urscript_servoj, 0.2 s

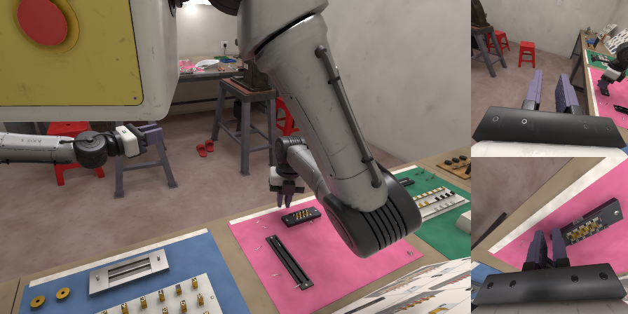R joints -25 29 5 108 29 -82 13, 250 -410 52, 0 0 -100, -15 -99 0, 12. L joints 28 32 -85 107 -83 -25 116, 372 -43 221, 55 -83 0, -83 -55 0, 24. Torso joints 546. Base. Camera -339 -189 554, 86 -11 -51, -10 -99 3
servoj([-0.4393, 0.5135, 0.0828, 1.8769, 0.5040, -1.4364, 0.2277]) # right
rq_move(222) # right
servoj([0.4844, 0.5588, -1.4827, 1.8712, -1.4546, -0.4316, 2.0295]) # left
rq_move(191) # left
set_torso([0.546])
set_base([0.000, 0.000, 0.0000])

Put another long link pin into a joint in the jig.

servoj([-0.4436, 0.4185, 0.0955, 1.9121, 0.4209, -1.4754, 0.3680]) # right
servoj([0.4842, 0.5584, -1.4828, 1.8706, -1.4555, -0.4317, 2.0303]) # left
set_base([0.000, 0.000, 0.0003])
